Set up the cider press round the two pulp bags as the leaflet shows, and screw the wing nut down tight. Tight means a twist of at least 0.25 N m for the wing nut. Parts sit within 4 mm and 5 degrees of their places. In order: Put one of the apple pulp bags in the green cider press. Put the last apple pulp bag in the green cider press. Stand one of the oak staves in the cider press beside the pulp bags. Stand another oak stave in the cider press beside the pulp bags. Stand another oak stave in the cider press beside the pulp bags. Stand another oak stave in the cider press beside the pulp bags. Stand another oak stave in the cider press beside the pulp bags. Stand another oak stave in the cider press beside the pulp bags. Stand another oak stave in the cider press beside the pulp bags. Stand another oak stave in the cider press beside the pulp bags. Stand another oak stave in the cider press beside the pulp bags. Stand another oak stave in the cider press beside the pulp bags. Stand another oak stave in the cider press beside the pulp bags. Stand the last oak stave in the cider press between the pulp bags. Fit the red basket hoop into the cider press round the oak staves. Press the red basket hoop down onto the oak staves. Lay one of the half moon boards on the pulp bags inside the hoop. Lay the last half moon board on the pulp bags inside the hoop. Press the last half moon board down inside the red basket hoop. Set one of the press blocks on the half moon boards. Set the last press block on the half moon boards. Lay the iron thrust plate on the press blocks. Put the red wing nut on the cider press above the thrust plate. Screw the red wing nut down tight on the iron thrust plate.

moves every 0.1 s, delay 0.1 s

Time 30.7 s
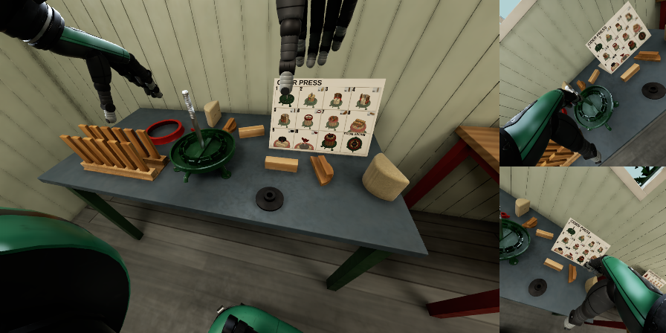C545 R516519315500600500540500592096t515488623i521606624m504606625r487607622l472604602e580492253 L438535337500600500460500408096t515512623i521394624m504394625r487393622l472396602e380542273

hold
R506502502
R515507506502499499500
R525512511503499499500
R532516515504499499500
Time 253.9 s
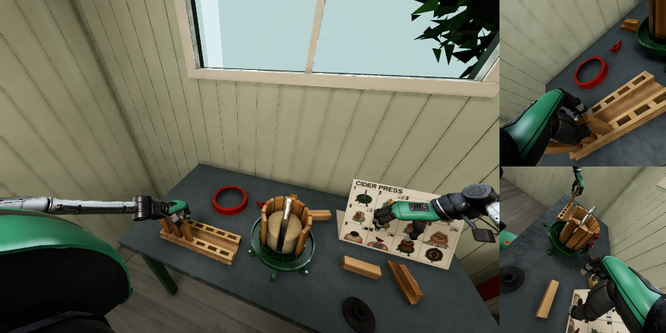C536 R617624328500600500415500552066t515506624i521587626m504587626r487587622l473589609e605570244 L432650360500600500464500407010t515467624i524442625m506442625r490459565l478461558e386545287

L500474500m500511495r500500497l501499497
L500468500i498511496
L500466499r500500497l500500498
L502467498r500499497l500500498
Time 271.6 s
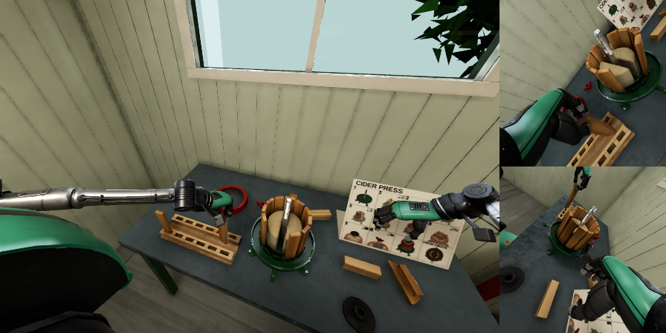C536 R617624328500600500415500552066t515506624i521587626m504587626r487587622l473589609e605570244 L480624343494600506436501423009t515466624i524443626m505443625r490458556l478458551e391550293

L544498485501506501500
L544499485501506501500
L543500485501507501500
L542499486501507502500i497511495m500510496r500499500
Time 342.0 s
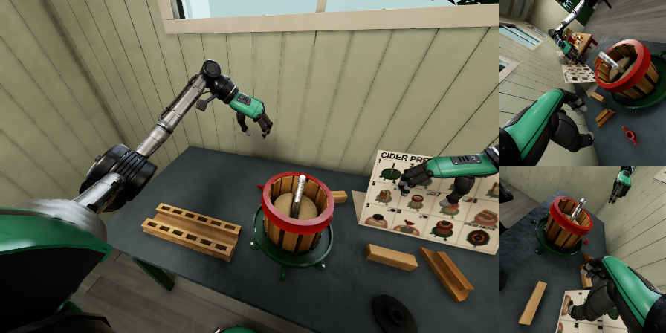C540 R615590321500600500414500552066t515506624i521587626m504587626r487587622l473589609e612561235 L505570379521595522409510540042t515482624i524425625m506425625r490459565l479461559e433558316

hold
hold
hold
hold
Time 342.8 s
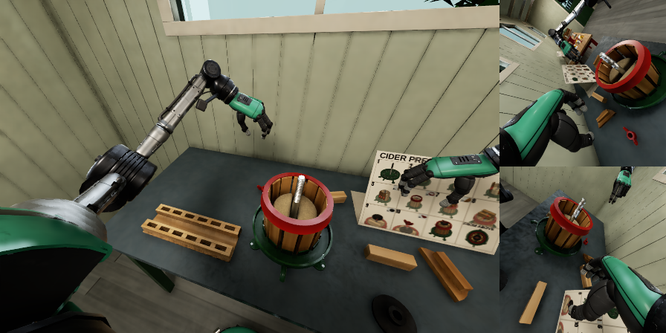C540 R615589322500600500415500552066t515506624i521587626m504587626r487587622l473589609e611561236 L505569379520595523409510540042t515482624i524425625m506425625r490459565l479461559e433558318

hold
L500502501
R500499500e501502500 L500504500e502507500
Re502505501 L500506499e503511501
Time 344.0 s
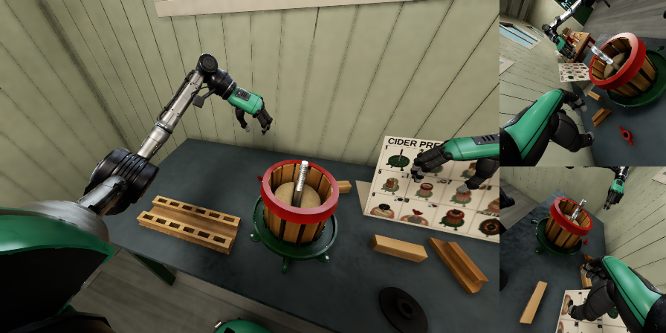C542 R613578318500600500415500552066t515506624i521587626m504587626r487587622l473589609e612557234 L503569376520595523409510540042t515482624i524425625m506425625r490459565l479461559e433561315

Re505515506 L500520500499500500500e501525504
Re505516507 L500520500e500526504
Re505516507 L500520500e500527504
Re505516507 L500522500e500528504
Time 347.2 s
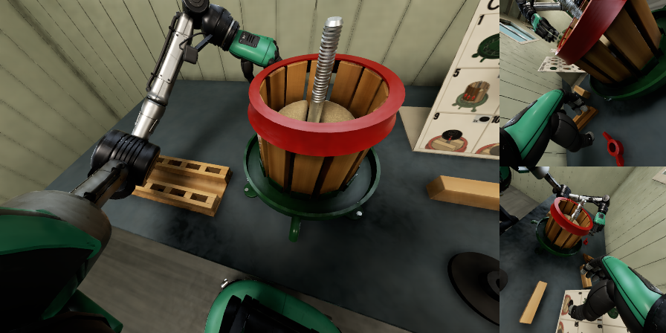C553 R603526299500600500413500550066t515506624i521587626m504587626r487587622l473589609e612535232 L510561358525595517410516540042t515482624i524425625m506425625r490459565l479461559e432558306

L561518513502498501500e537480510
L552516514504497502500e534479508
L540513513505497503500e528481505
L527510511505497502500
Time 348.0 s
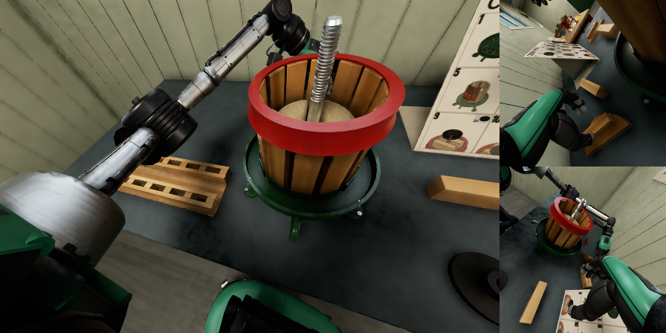C553 R603526299500600500413500550066t515506624i521587626m504587626r487587622l473589609e612535232 L544571367519595523407510535042t515482624i524425625m506425625r490459565l479461559e455545311

hold
hold
L500504501
L501508502
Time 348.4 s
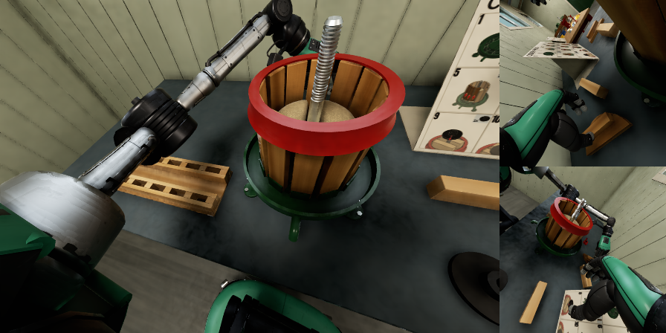C553 R603526299500600500413500550066t515506624i521587626m504587626r487587622l473589609e612535232 L544571368519595524407510535042t515482624i524425625m506425625r490459565l479461559e455545311

L503513503
L504516504
L504517504
L503516503
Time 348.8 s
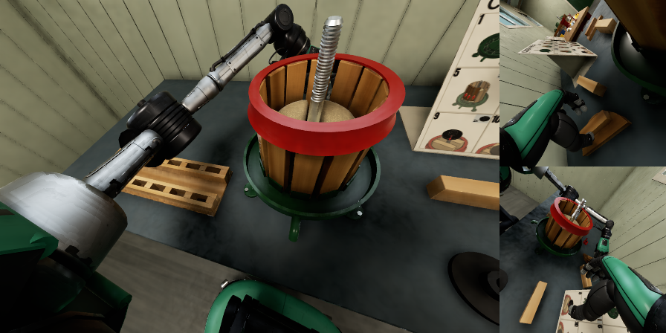C553 R603526299500600500413500550066t515506624i521587626m504587626r487587622l473589609e612535232 L545576369519595524407510535042t515482624i524425625m506425625r490459565l479461559e457546311

L501514502
L500513502
L500510501
L501507500
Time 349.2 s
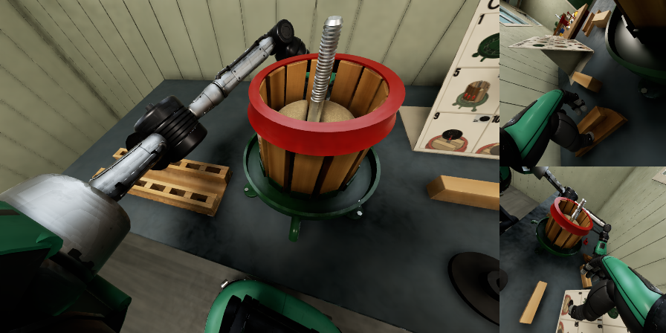C553 R603526299500600500413500550066t515506624i521587626m504587626r487587622l473589609e612535232 L546583370519595524407510535042t515482624i524425625m506425625r490459565l479461559e459548310

hold
L500501500
hold
hold
Lt500499500i500502500m500501500
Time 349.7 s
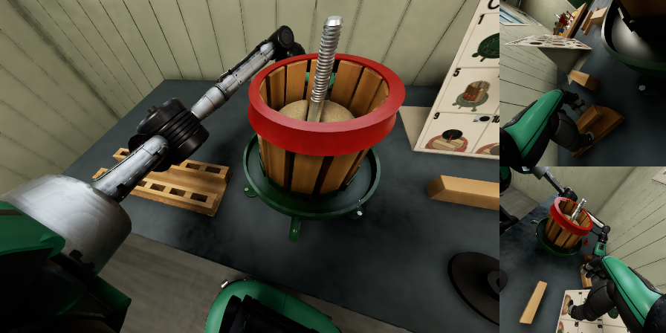C553 R603526299500600500413500550066t515506624i521587626m504587626r487587622l473589609e612535232 L546585370519595524407510535042t515482624i524425625m506425625r490459565l479461559e459549310

Lt500495500i500505500m500505500
hold
Lt500496500i500505500m500505500
Lt500496500i500505500m500505500
Li500505500m500505500
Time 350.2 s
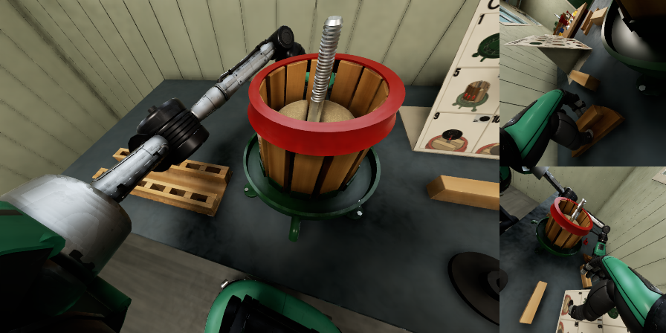C553 R603526299500600500413500550066t515506624i521587626m504587626r487587622l473589609e612535232 L546585370519595524407510535032t515477624i524430625m506430625r490459565l479461559e459549310

Lt500496500i500505500m500505500
Lt500496500i500505500m500505500
Lt500496500i500505500m500505500
Lt500499500i499501500m500501500
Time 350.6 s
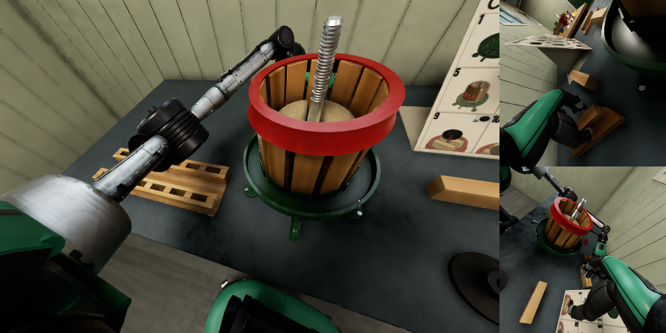C553 R603526299500600500413500550066t515506624i521587626m504587626r487587622l473589609e612535232 L546585370519595524407510535023t515473624i524436626m506436625r490459565l479461559e459549310

Lt501491497i499504498m500504498r500500499l500500499
Lt501482495i498508497m499507496r500500497l500500497
Lt502479493i499510496m499509495
Lm499509496r500500497l501500497
Lt502480494i499510497m500510497r500500497l501499498
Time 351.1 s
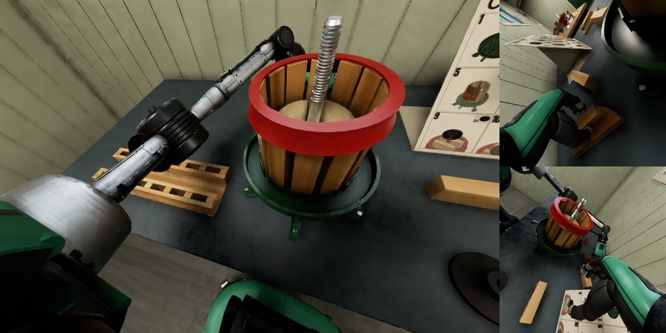C553 R603526299500600500413500550066t515506624i521587626m504587626r487587622l473589609e612535232 L546585370519595524407510535019t515471624i524437625m506437625r490460563l479461557e459549310

Ll501499498
Lm500510496r500499497l500500498
L500498500
R499494499e499494498 L500492499r500499497l500500498e499493499
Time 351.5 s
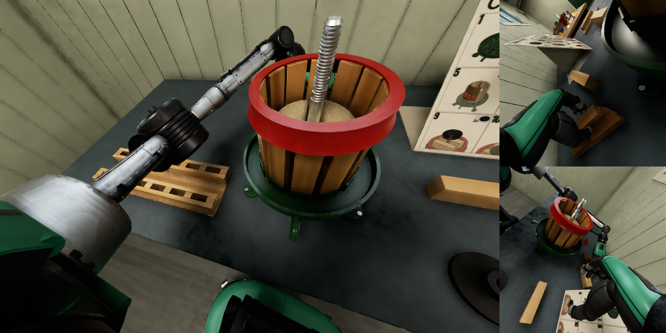C553 R603526299500600500413500550066t515506624i521587626m504587626r487587622l473589609e612535232 L546585370519595524407510535019t515471624i524438625m507437625r490459559l479460554e459549310

R499484498501500500500e498483496 L500482498501500499500e501481496
R499475497e495473494 L499473499e505470492
R498472496e494470495 L499471498r500499498l500499499e510465490
R499476498e493471497 L499475498e511466490
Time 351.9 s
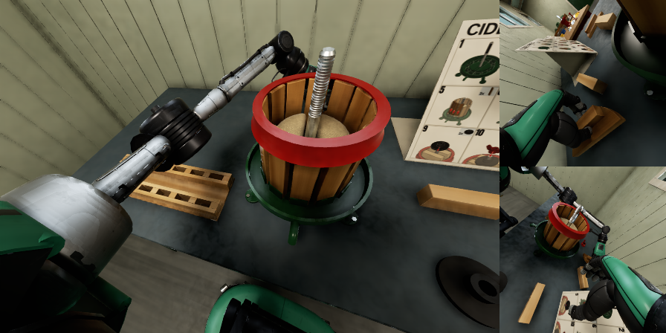C551 R604526301500600501414499551066t515506624i521587626m504587626r487587622l473589609e613536233 L548584374520595525407510536019t515471624i524438625m507438625r490458557l479460552e462549312

R501480501e494473497 L500480500e513467489
R501484503e494475496 L500485501e517467488
R501491502e495479495 L500491500500500501500e523464485
R500498501499500500500 L500498499
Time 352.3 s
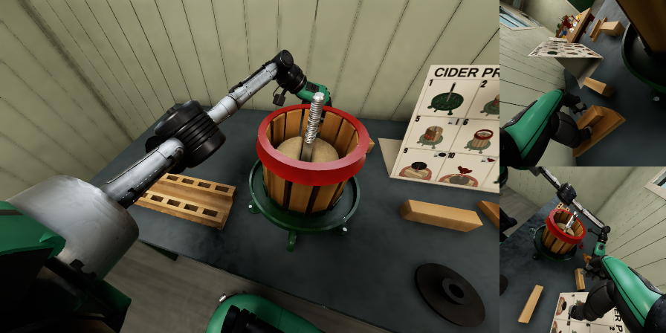C548 R607530307500600501414500551066t515506624i521587626m504587626r487587622l473589609e612536237 L551589379520595524407510536019t515471624i524438625m507438625r490458556l478459551e470547312

R500502500 L500502499
hold
hold
L500497500500500500500
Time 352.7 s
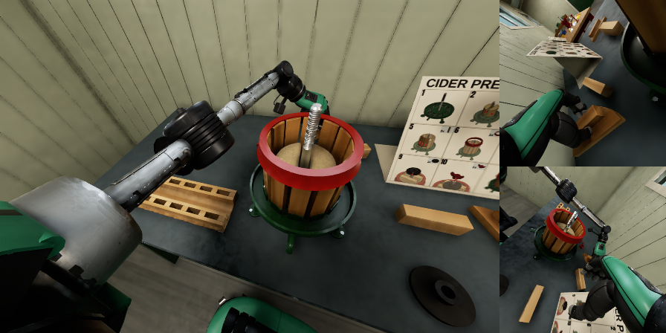C548 R607533308500600500414500551066t515506624i521587626m504587626r487587622l473589609e611536236 L551592379519595524407510536019t515471624i524438625m507438625r490458556l478459551e475544310

L500494498
R500498499 L502487496
L502479494500499500500
L503471490
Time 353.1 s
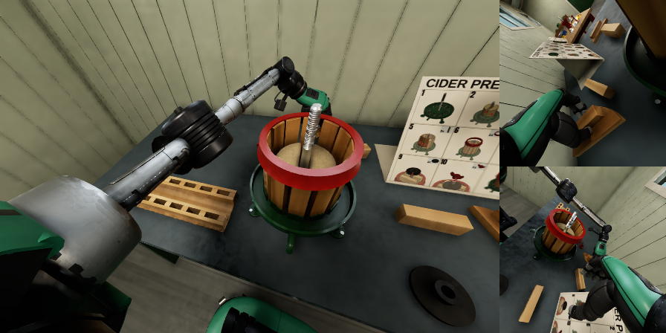C548 R607533308500600500414500551066t515506624i521587626m504587626r487587622l473589609e611536237 L552589379519595524407510536019t515471624i524438625m507438625r490458556l478459551e474544311

L503464488501499500500
L504461487
L503462487501499501500
L503462488501499501500
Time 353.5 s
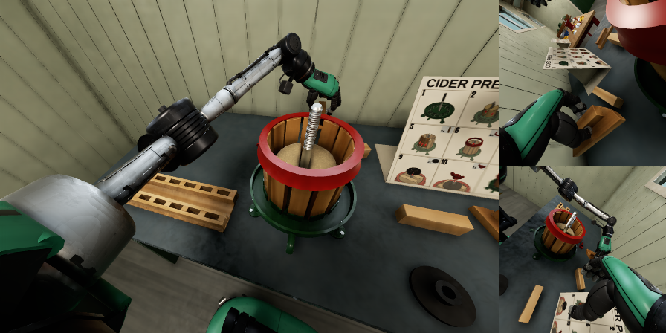C548 R607533308500600500414500551066t515506624i521587626m504587626r487587622l473589609e612536237 L554574374519595526407509535019t515471624i524438625m507438625r490458556l478459551e467544314

L504461489501499500500
L504460489501499500500e497482503
L503462488
L503466483
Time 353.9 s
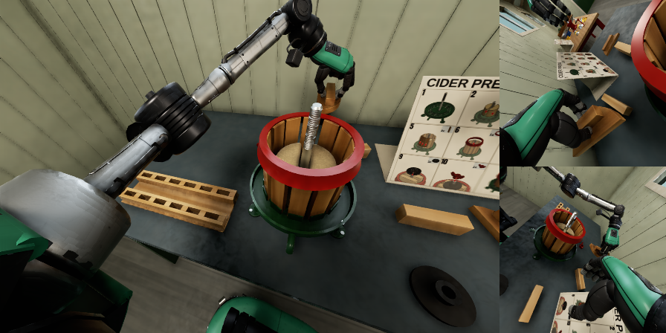C548 R607533308500600500414500551066t515506624i521587626m504587626r487587622l473589609e611536237 L555557369517594528406507533019t515471624i524438625m507438625r490458556l478459551e465538315

L503470478500500500500
L501474473
L499477470
L498479467
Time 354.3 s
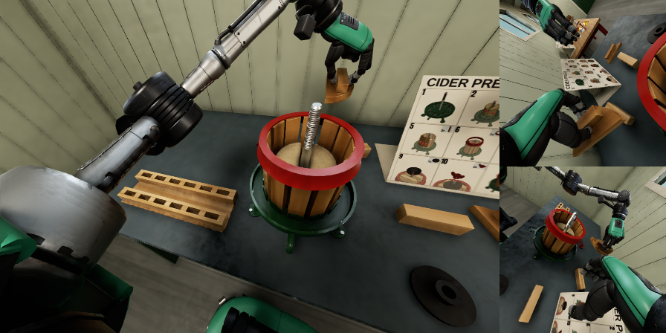C548 R607533308500600500414500551066t515506624i521587626m504587626r487587622l473589609e611536237 L556545359517594528406507533019t515471624i524438625m507438625r490458556l478459551e462534316

L497482465
L495489464e484500502
L491495464
L489498463
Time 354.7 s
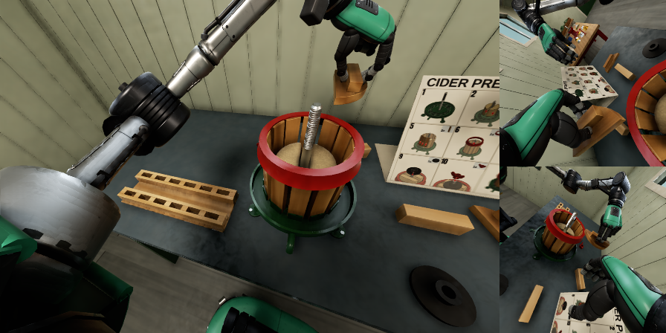C548 R607533308500600500414500551066t515506624i521587626m504587626r487587622l473589609e611536237 L554539343517594528406507533019t515471624i524438625m507438625r490458556l478459551e456534317

L489499463
L490499462
L491499462
L490499464
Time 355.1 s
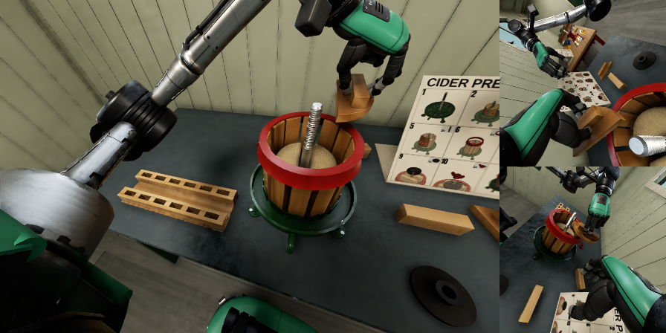C548 R607533308500600500414500551066t515506624i521587626m504587626r487587622l473589609e611536237 L549538327517594528406507533019t515471624i524438625m507438625r490458556l478459551e448537317

L489500467
L487504474
L486508482e484503499
L486510489
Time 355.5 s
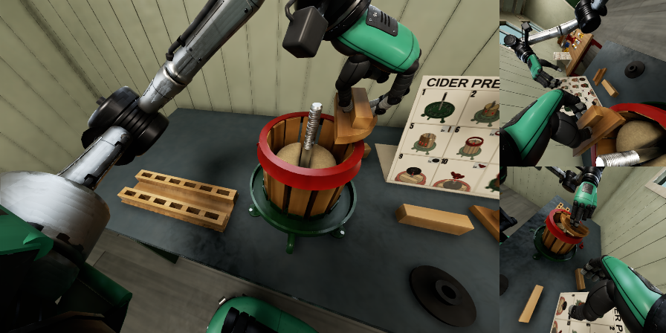C548 R607533308500600500414500551066t515506624i521587626m504587626r487587622l473589609e611536237 L544540314518594528406508533019t515471624i524438625m507438625r490458556l478459551e443539317

L486509492
L489507495
L493505496
hold
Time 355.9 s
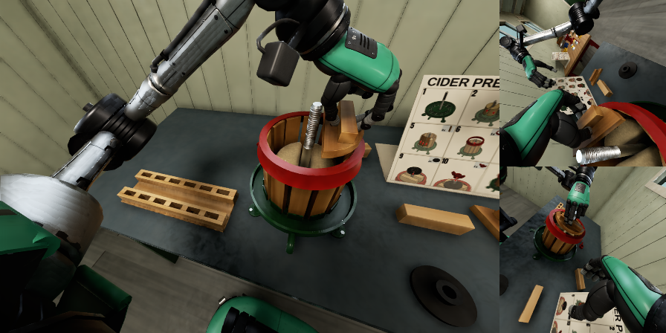C548 R607532308500600500414500551066t515506624i521587626m504587626r487587622l473589609e612536237 L538544311517594528406508533019t515471624i524438625m507438625r490458556l478459551e437541316

hold
hold
L498500501500500499500
L496501501501500498500
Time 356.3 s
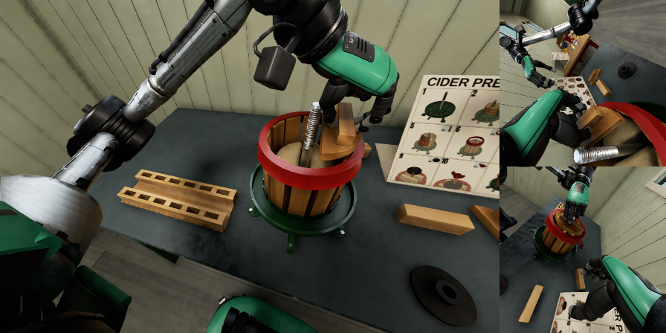C548 R607532308500600500414500551066t515506624i521587626m504587626r487587622l473589609e611536237 L538544311518594528406508533019t515471624i524438625m507438625r490458556l478459551e436541316

L495502501501500497500
L496503500500500496500
L497505500500500497500
L499505500
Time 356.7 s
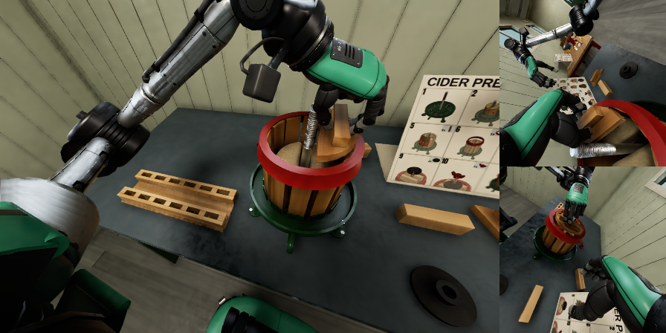C548 R607532308500600500414500551066t515506624i521587626m504587626r487587622l473589609e611536237 L536545312522593528406512533019t515471624i524438625m507438625r490458556l478459551e432543315

L500505500
L500505500
L500505499
L500505499
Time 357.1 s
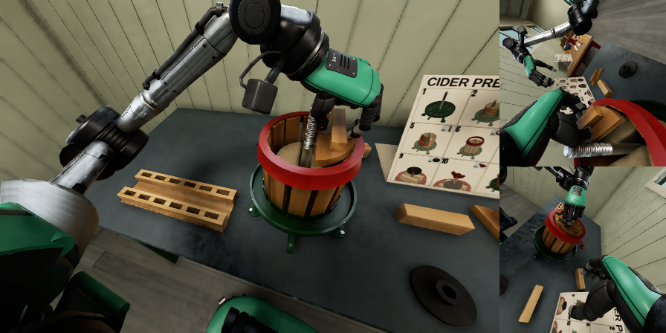C548 R607532308500600500414500551066t515506624i521587626m504587626r487587622l473589609e611536237 L536548312522593528407512533019t515471624i524438625m507438625r490458556l478459551e431545314

L499505499
L499504500
L499504500
L499505499
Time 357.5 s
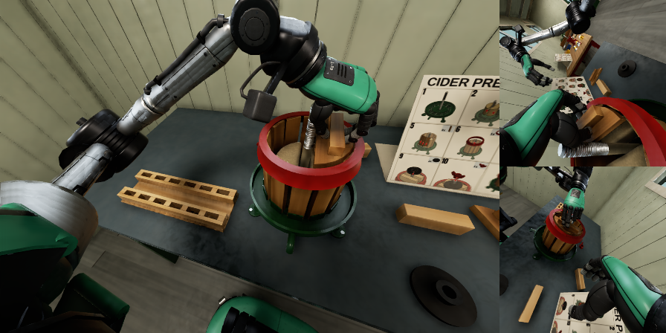C548 R607532308500600500414500551066t515506624i521587626m504587626r487587622l473589609e611536237 L536550312522593528407512533019t515471624i524438625m507438625r490458556l478459551e430546314

L500505499
L500504499
L500504500
L500505500
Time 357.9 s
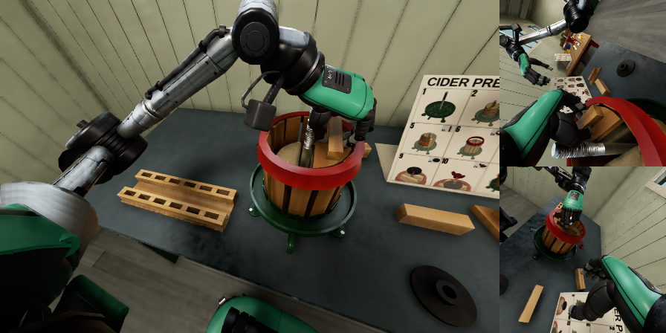C548 R607532308500600500414500551066t515506624i521587626m504587626r487587622l473589609e611536237 L536553311522593528407512533019t515471624i524438625m507438625r490458556l478459551e429547314

L500505500
L500505500
L500505500
L500505500
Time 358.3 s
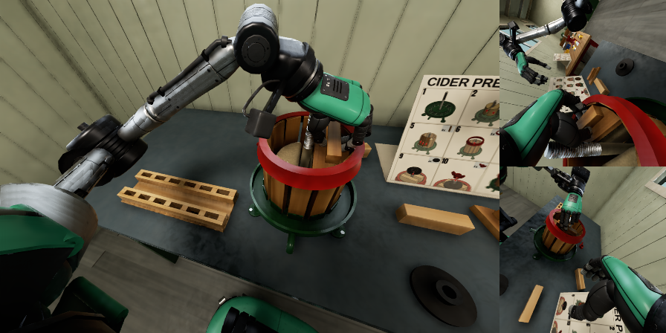C548 R607532308500600500414500551066t515506624i521587626m504587626r487587622l473589609e611536237 L536555312522593528407512533019t515471624i524438625m507438625r490458556l478459551e428548313

L500505500
L499505499
L499504499
L499504499
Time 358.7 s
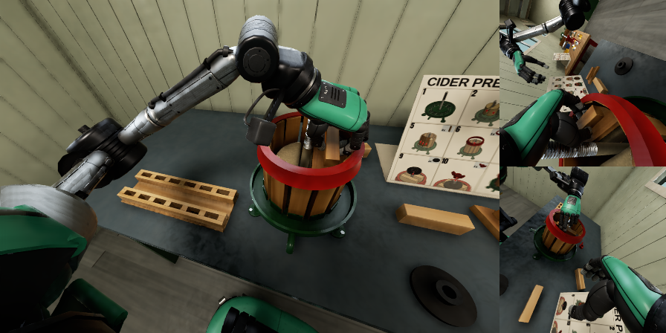C548 R607532308500600500414500551066t515506624i521587626m504587626r487587622l473589609e611536237 L536558312522593528406512533019t515471624i524438625m507438625r490458556l478459551e428549313

L500505499
L500504500
L500501500
hold
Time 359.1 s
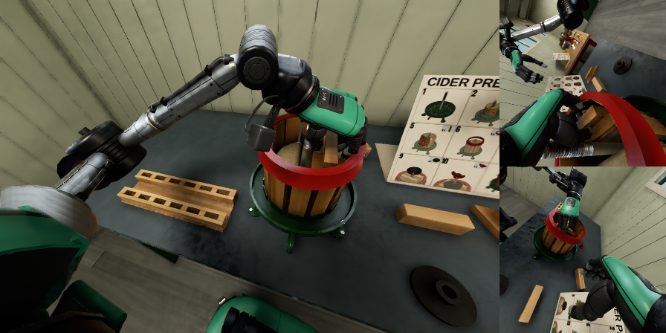C548 R607532308500600500414500551066t515506624i521587626m504587626r487587622l473589609e611536237 L536560312522593528407512533019t515471624i524438625m507438625r490458556l478459551e427550312

hold
Lt499506500i500501500m500501500l501500500
Lt499512500i500501500m500501500
Lt499512499i500499500m500501500
Lt499510499i500499500m500499500
